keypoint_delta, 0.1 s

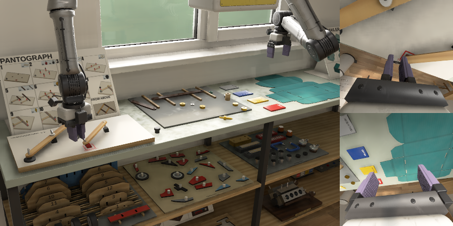R 546 411 1806, 0 100 0, 87 0 50, 94. L -292 528 1083, 1 100 0, 70 0 71, 17. Base. Camera 600, 1 38 93, 100 -2 0

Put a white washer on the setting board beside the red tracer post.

R498502499499500499499500499 L496530505485500488509500512 B500501500
